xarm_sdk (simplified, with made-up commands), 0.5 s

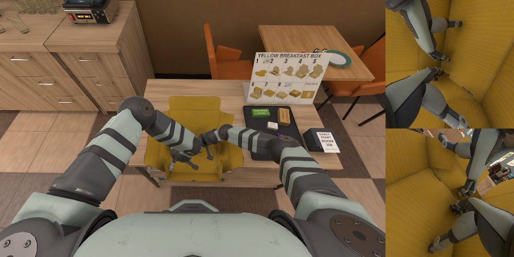R 447 6 753, 2 3 -100, 17 99 4, 81, tips 12 -9 104, 18 89 104, 4 89 106, -10 90 102. L 375 103 795, -29 48 -83, -93 5 36, 81, tips 12 31 89, 18 -110 90, 7 -119 85, -12 -109 89. Base. Head 0 60. Camera 117 -2 1554, 50 0 -87, 0 -100 0
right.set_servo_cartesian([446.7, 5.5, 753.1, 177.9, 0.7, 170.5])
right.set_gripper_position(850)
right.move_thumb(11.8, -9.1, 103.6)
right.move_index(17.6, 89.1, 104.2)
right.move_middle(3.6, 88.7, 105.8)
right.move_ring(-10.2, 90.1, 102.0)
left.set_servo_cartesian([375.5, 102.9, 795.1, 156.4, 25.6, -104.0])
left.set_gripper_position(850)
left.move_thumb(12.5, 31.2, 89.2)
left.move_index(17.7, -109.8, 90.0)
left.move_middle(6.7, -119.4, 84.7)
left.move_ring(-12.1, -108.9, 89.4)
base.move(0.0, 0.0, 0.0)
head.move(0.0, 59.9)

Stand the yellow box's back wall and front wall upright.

right.set_servo_cartesian([443.5, -2.4, 739.2, 179.8, 0.1, 170.5])
right.set_gripper_position(737)
right.move_thumb(11.6, 2.0, 105.6)
right.move_index(17.8, 89.0, 104.3)
right.move_middle(3.3, 70.7, 106.5)
right.move_ring(-10.6, 89.9, 102.2)
left.set_servo_cartesian([365.5, 106.4, 786.1, 152.8, 26.2, -104.5])
left.set_gripper_position(846)
left.move_thumb(12.4, 31.4, 89.1)
left.move_middle(-6.9, -80.2, 98.2)
left.move_ring(0.1, -114.9, 83.4)
base.move(-0.1, 0.1, 0.0)
